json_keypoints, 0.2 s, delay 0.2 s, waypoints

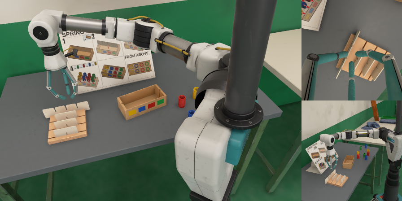R 668 -78 111, -1 0 -100, -67 74 1, 22, tips 0 -17 200, 15 9 200, -15 8 200. Base. Camera -19 341 713, 41 -62 -67, -85 -52 -3
{"arm": {"points": [670.0, -77.7, 231.4, 682.5, -93.1, 111.2, 654.1, -62.0, 111.6], "thumb": [0.0, -17.5, 199.8], "index": [15.2, 8.7, 199.6], "middle": [-15.2, 8.5, 199.8]}, "base": [0.0, 0.0, 0.000]}

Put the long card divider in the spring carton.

{"arm": {"points": [706.4, -37.3, 193.8, 721.2, -51.8, 73.7, 690.8, -23.1, 73.8], "thumb": [0.0, -17.7, 199.9], "index": [15.1, 8.7, 199.9], "middle": [-14.8, 8.4, 199.9]}}
